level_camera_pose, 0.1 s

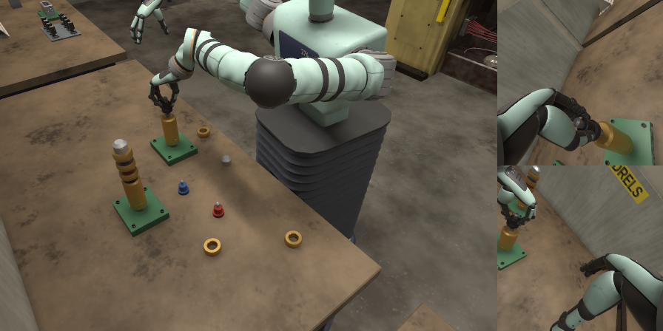R -291 437 1047, 0 100 0, -75 0 -66, 81, tips 13 -10 103, 18 89 104, 3 89 105. L -227 534 830, -5 100 1, 100 5 -6, 13, tips 12 -25 104, 21 -50 106, 4 -52 105. Base. Camera 705, 0 68 73, 100 0 0
R427609512500600500425500434081t500500500i500500500m500500500 L443634457495600501600505494013t500500500i500500500m500500500 B500500500

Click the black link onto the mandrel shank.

L443634458495600502600505494000t503479492i497512496m500510495
